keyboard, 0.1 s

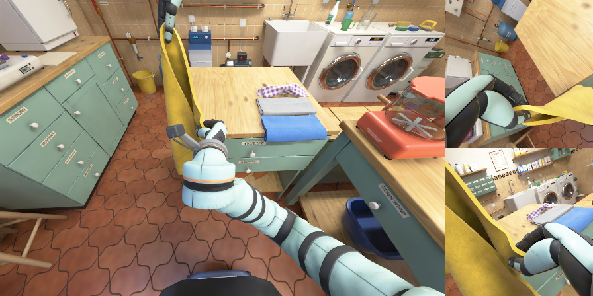R -53 264 294, -60 41 69, 75 -1 66, 1, tips 13 35 103, 17 48 105, 4 48 104. L -107 84 358, -22 93 -29, 37 -20 -91, 0, tips 13 -32 104, 18 -46 104, 3 -42 106. Base. Head -3 34. Camera 1243, 1 77 64, 100 -1 0

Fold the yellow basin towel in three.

R> x1
